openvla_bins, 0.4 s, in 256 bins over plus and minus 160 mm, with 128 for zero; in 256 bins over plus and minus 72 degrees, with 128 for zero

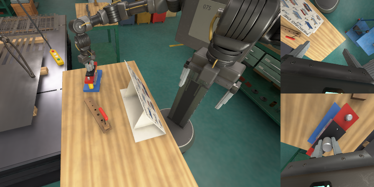R -356 -180 992, -5 66 75, -55 61 -57, 29. L 177 -3 413, -6 65 76, 74 54 -40, 110. Base. Camera 1635, 6 -65 -76

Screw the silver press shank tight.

129 128 128 128 128 128 99 128 128 128 128 128 128 255 128 128 128
